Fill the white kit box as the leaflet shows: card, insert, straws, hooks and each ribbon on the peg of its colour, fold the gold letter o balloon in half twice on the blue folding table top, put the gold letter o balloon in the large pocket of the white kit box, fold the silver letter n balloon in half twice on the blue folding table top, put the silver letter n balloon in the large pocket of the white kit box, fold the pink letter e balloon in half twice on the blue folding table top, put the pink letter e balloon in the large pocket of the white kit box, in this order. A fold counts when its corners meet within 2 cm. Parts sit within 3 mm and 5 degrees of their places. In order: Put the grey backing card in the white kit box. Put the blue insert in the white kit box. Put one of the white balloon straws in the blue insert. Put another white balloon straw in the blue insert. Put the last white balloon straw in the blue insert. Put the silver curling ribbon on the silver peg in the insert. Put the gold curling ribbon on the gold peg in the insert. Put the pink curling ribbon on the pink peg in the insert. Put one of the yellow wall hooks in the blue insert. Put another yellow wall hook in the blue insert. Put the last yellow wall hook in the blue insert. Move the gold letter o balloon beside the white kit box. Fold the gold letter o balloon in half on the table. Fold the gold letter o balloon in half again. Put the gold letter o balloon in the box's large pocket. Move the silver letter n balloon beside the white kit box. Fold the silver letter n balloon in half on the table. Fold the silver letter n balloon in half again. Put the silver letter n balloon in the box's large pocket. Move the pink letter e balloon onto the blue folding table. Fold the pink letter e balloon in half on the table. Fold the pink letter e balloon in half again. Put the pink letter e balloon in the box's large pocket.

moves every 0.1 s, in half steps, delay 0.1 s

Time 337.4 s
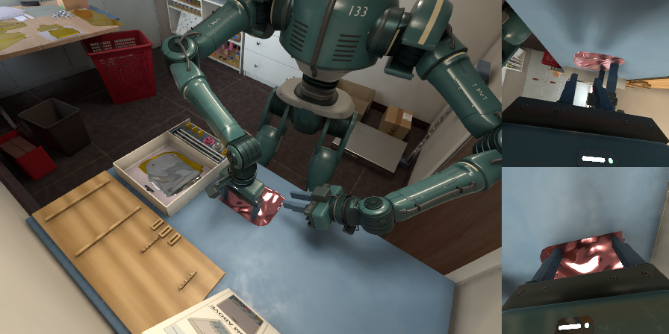C548 R505652343500600500420500560094e464575401 L537636341433553552439500421030e639578336

R500464500
R506448499501502502500e493466497
R530446499500510500500
R557456499499518498500
R559470498499520498500
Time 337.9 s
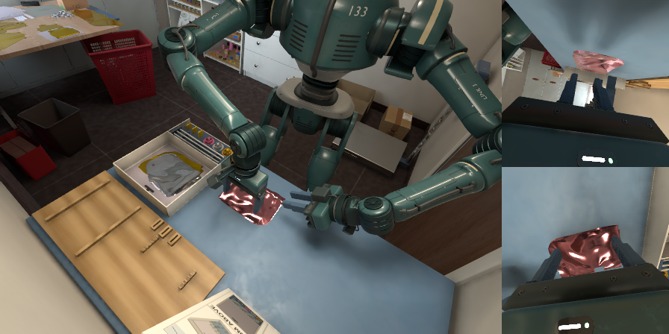C548 R509641342499600500424500564094e465569399 L537636341433553552439500421030e639578336

R546480496500516500500
R524490497
hold
hold
hold
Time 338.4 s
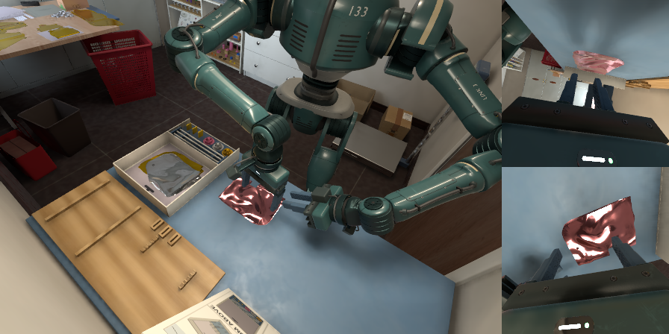C548 R517637342500600500430500571094e468568396 L537636341433553552439500421030e639578336

R489512513501494497500 L507498491496498493540
R478524525501488497500 L516494479488496484500
R467538534500482500500 L528488465480494470500
R467548538500480500500 L540484450474492460500e502428485
R479550527500486500500 L547480442471492455500e493420483
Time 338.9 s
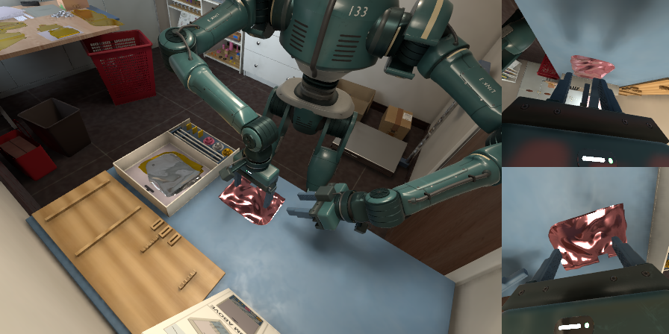C548 R511645349500600500422500562094e462571402 L543634333444572541442501418057e640568334

R492544510 L550478440469492451500e485424486
R500534500 L550478440469490451500e481432488
R502522499 L550476440469490451500e477436493
R500512500 L551474442469492451500
L549476445472492454500
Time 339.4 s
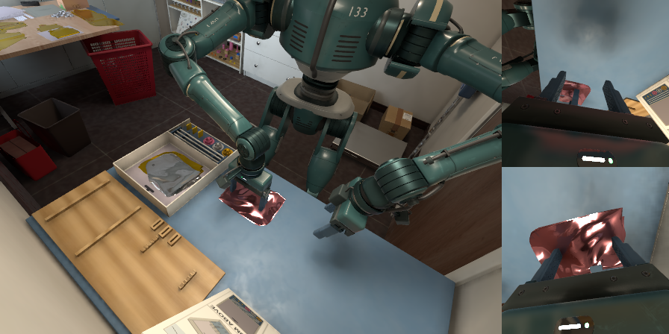C548 R510652350500600500420500560094e463575403 L557627317481598512450501413070e635549332

L537482457480494466500
L523488472487496478500
L511494487493498488500
hold
hold
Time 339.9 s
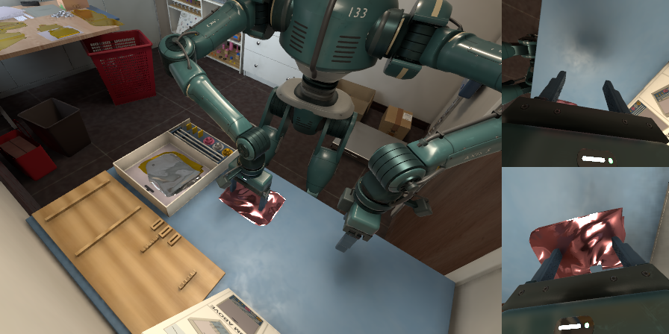C548 R510652350500600500420500560094e463575403 L563624311500600500454500411070e631545331

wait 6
R500508500500492500500
R501508502500484500500
R504506502499468498500
R508506505499446498500
R514506508499418498500
R519506512499388498500
R500500500500500500500
hold
hold
hold
hold
R499504498
R499506498500498500500
R499506498500492500500
R500506500500486500500
R503506501500474500500
R504506502500460500500
R507506503500444500500
R510506506500428500500
R513506506500414500500
R500500500500500500500
hold
hold
hold
hold
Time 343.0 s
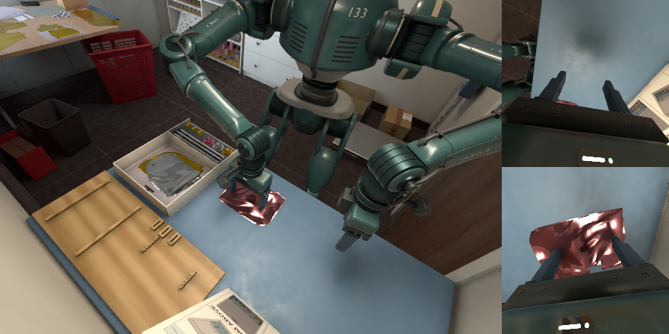C548 R510651350500600500419500559094e463575403 L563624311499600500454500411070e631545331

R500498500
R500494500
R500488500
R500482500
R502472499
R501464497
R501464497
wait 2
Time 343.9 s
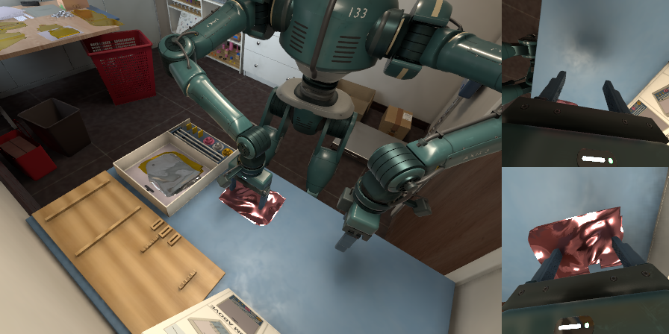C548 R510651351499600501419499559094e462575403 L563624311499600500454500411070e631545331

R501484497 L500492500
R500510493497498499500 L500484500
R502536508 L500480500
L502478499
R503506501 L502484499
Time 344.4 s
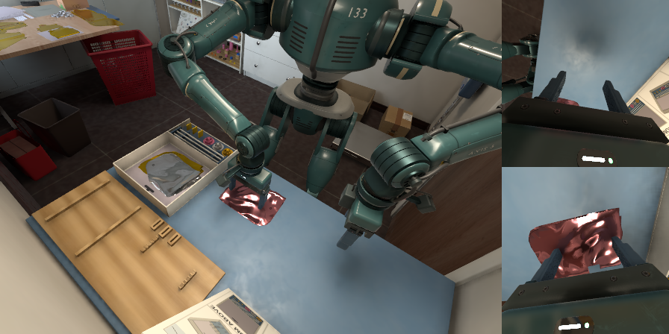C548 R510651351500600501420499559094e462575403 L563620311500600500454500411070e632543331

L500494500
hold
hold
hold
R500496500
R500492500
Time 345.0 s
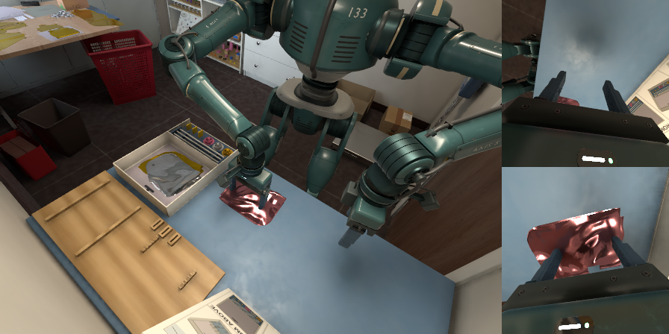C548 R510651351500600501419499559094e462575403 L563619311500600500454500411070e632543331

hold
R500498500
hold
hold
R500490500
R500478500
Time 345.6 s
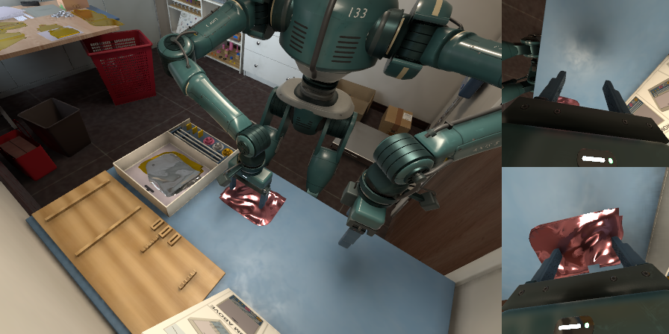C548 R510649351500600501419499559094e462574403 L563619311500600500454500411070e632543331

R500474500e495478499
R500476500
R500486500
hold
hold
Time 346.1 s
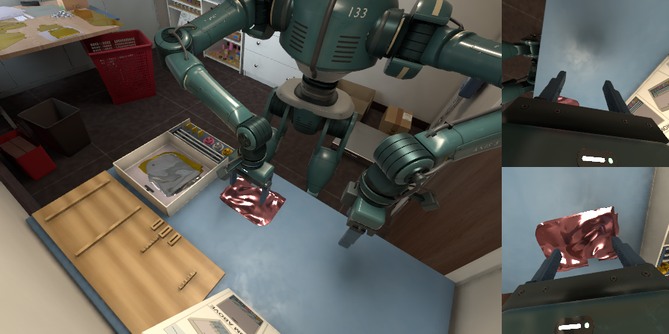C548 R510644351500600501419500559094e461571403 L563619311500600500454500411070e632543331

R507506496500502500488
R513514495
R514522496500502500500
R511526498497502499500
R506526499
